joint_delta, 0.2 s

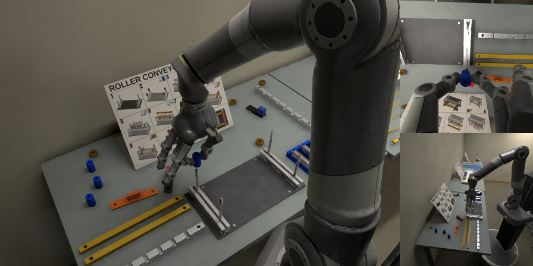R joints 35 7 13 124 -17 57 -100, 437 -153 989, 0 0 -100, 42 91 0, 18, tips 0 -23 175, 30 108 170, 0 18 178, -30 94 176. Torso joints 730. Base. Camera 86 347 1635, 41 -61 -67, -84 -55 -1

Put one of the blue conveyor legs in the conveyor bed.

R497509500507502482512485t500508497i500500500m500486494r500500500 B500500500
